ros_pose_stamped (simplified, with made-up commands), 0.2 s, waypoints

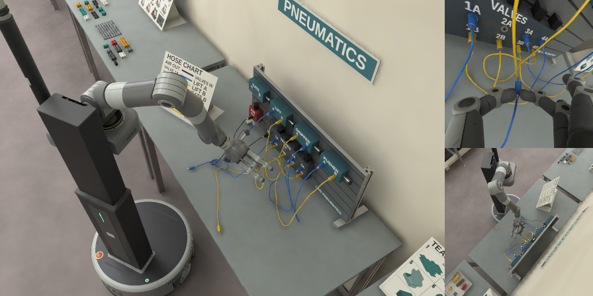R 292 -584 125, 21 -74 -64, -64 -60 49, 6, tips 0 -17 159, 30 94 176, 0 12 161, -30 95 176. Base. Camera -719 -960 1515, 57 31 -76, 46 -89 -2
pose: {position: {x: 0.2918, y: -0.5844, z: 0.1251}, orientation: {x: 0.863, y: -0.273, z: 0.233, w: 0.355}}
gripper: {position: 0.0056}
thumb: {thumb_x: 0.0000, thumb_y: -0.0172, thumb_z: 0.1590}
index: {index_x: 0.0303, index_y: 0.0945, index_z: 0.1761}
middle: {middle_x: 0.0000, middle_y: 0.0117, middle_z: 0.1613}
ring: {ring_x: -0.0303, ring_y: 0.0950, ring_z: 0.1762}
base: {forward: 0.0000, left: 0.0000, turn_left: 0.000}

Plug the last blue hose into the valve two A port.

pose: {position: {x: 0.3502, y: -0.6107, z: 0.1251}, orientation: {x: 0.886, y: -0.205, z: 0.245, w: 0.336}}
gripper: {position: 0.0000}
thumb: {thumb_x: 0.0000, thumb_y: 0.0048, thumb_z: 0.1438}
index: {index_x: 0.0303, index_y: 0.0941, index_z: 0.1763}
middle: {middle_x: 0.0000, middle_y: -0.0223, middle_z: 0.1334}
base: {forward: 0.0002, left: 0.0000, turn_left: 0.001}
